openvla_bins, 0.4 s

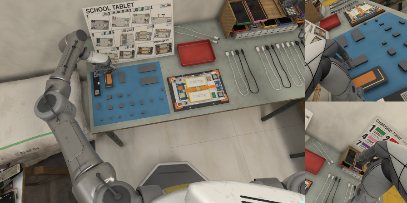R 435 -255 617, 1 36 93, -6 -93 36, 104, tips 9 -10 133, 25 112 135, 7 113 135, -11 113 131. L -238 -138 1040, 8 57 82, -98 18 -2, 28, tips 15 -20 122, 16 -82 124, 7 -47 80, -11 -44 72. Base. Camera 956, -1 -36 -93

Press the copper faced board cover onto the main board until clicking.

128 128 128 128 128 128 255 128 128 128 128 128 128 128 128 128 128 128 128 129 128 128 128 128 128 68 128 128 128 128 128 128 128 128 128 128 128 128 128 128 128
